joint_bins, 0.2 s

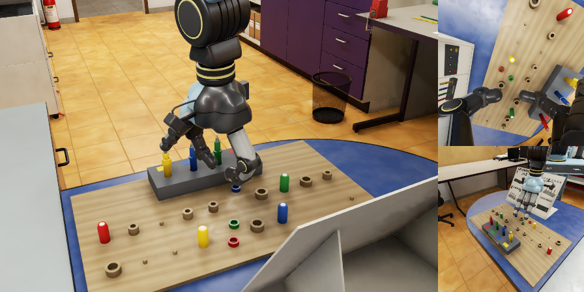R joints 12 31 -7 122 2 25 0, 577 -174 154, 1 -5 -100, 94 -33 3, 30, tips 0 -28 158, 30 125 157, 0 25 160, -30 124 157. Torso joints 530. Camera 254 378 566, 44 -75 -49, -87 -49 -3

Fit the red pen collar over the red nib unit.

126 130 129 141 122 111 122 48 128 128 128 128 128 128 128 128 128 128 128 128 128
